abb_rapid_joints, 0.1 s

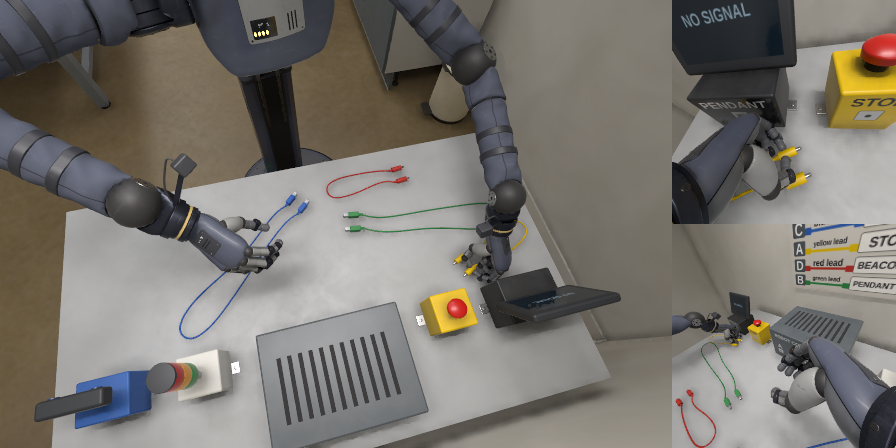R joints -58 115 40 116 123 -13 24, 499 -172 234, -12 68 -72, 98 17 0, 26, tips 15 26 124, 21 67 125, 4 68 125, -12 68 122, -28 70 109. L joints 55 33 -64 54 65 -44 40, 693 253 -1, -6 -40 -91, -95 -25 17, 2, tips 18 -33 106, 19 -57 108, 6 -43 71, -10 -40 63, -21 -39 57. Torso joints 782. Base. Camera 743 -163 826, -34 18 -92, 42 91 2
T_ROB_R: MoveAbsJ [-58.2,115.0,40.0,116.0,122.8,-13.2,24.2], vmax, fine, tool0;
T_ROB_R: g_MoveTo 26.1;
T_ROB_R: Set_thumb [15.1,26.2,124.3];
T_ROB_R: Set_index [21.0,67.0,125.1];
T_ROB_R: Set_middle [4.1,67.6,125.4];
T_ROB_R: Set_ring [-12.4,68.0,121.7];
T_ROB_R: Set_little [-27.7,70.4,109.3];
T_ROB_L: MoveAbsJ [54.9,33.2,-63.8,54.1,64.5,-43.6,40.2], vmax, fine, tool0;
T_ROB_L: g_MoveTo 2.1;
T_ROB_L: Set_thumb [18.4,-33.1,106.2];
T_ROB_L: Set_index [18.7,-57.0,107.7];
T_ROB_L: Set_middle [6.2,-43.4,71.2];
T_ROB_L: Set_ring [-9.7,-40.2,63.4];
T_ROB_L: Set_little [-20.9,-39.3,57.1];
Set_torso [782.3];
Set_base [0.0,0.0,0.0];

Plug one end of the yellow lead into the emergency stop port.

T_ROB_R: MoveAbsJ [-58.6,115.1,40.3,115.7,123.0,-13.3,24.0], vmax, fine, tool0;
T_ROB_R: g_MoveTo 25.6;
T_ROB_R: Set_thumb [15.1,25.4,124.5];
T_ROB_R: Set_index [21.0,66.8,125.7];
T_ROB_R: Set_middle [4.0,67.8,125.4];
T_ROB_R: Set_ring [-12.5,67.9,121.8];
T_ROB_R: Set_little [-27.6,69.5,109.1];
T_ROB_L: MoveAbsJ [55.2,32.7,-63.8,53.2,65.0,-43.7,39.1], vmax, fine, tool0;
T_ROB_L: g_MoveTo 0.1;
T_ROB_L: Set_thumb [18.5,-36.3,105.0];
T_ROB_L: Set_index [19.5,-53.4,105.8];
T_ROB_L: Set_middle [6.2,-43.4,68.8];
T_ROB_L: Set_ring [-9.7,-40.2,60.4];
T_ROB_L: Set_little [-20.4,-40.3,54.9];
